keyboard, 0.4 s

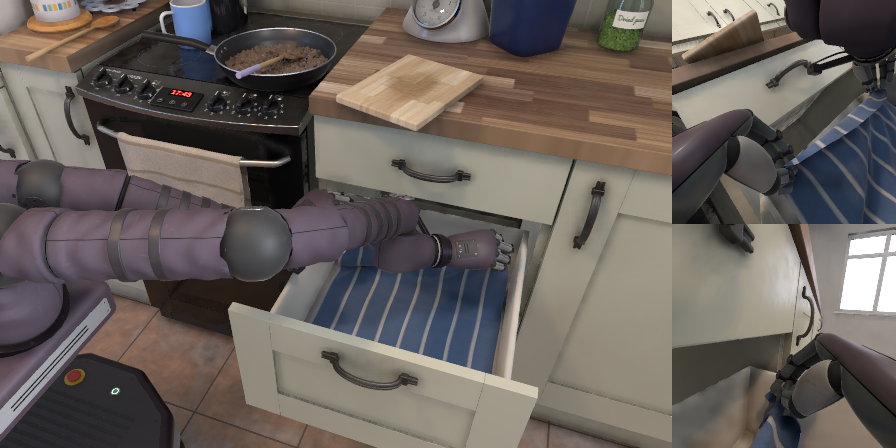R 319 752 822, 56 68 48, 82 -52 -23, 0, tips 13 42 138, 21 44 141, 4 48 141, -13 43 136, -28 45 121. L 27 744 910, 59 63 50, -54 77 -32, 0, tips 16 -37 140, 23 -46 143, 5 -42 140, -13 -43 136, -27 -45 121. Camera 1391, 0 64 77, 100 0 0

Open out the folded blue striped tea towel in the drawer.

R> a7 f25 s18 k4 e4 L> a2 f18 s19 k2 e2 j12
